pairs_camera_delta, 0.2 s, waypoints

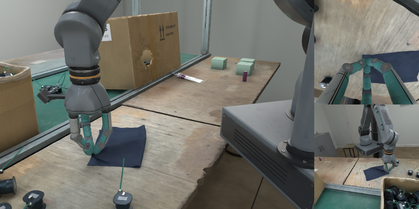R -144 93 632, -1 93 36, 56 -29 77, 0, tips 0 -7 149, 6 4 148, -7 5 148. Camera 1115, 0 -93 -36

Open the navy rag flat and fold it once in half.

position x=-2 y=+12 z=+0 grip=+12 thumb thumb_x=+0 thumb_y=+18 thumb_z=-10 index index_x=-20 index_y=-12 index_z=-14 middle middle_x=+21 middle_y=-13 middle_z=-14
